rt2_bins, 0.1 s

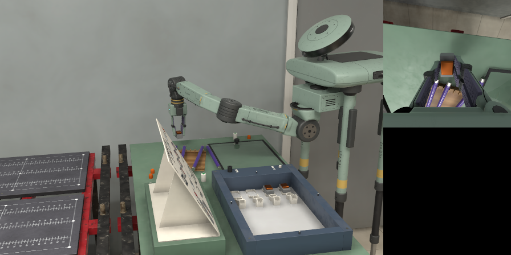R 662 -431 891, 0 0 -100, -99 15 0, 30. Base. Camera 1518 1678 1675, -38 -87 -32, -91 41 -2

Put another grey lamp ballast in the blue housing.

0 128 128 129 128 128 128 255 128 128 128
